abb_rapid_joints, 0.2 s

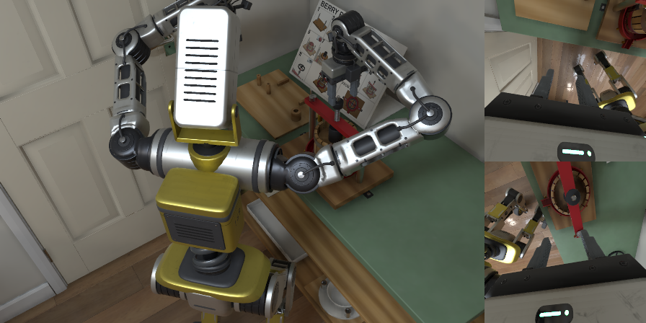R joints 139 62 -103 113 -57 109 10, 330 -271 331, 0 0 -100, 69 -73 0, 58. L joints 114 21 -84 76 -70 109 -166, 461 83 332, 0 0 -100, -72 -69 0, 44. Torso joints 329. Base. Camera -732 -372 1198, 65 25 -72, 27 -96 -9
T_ROB_R: MoveAbsJ [138.6,62.4,-103.2,112.8,-57.1,108.7,9.9], vmax, fine, tool0;
T_ROB_R: g_MoveTo 58.4;
T_ROB_L: MoveAbsJ [114.0,20.6,-83.9,76.2,-70.5,108.8,-166.3], vmax, fine, tool0;
T_ROB_L: g_MoveTo 43.7;
Set_torso [329.3];
Set_base [0.0,0.0,0.0];

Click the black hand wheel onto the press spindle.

T_ROB_R: MoveAbsJ [138.6,62.6,-103.1,112.9,-57.1,108.8,9.8], vmax, fine, tool0;
T_ROB_L: MoveAbsJ [114.0,20.5,-83.9,76.1,-70.5,108.8,-166.3], vmax, fine, tool0;
Set_base [0.0,0.0,-5.2];
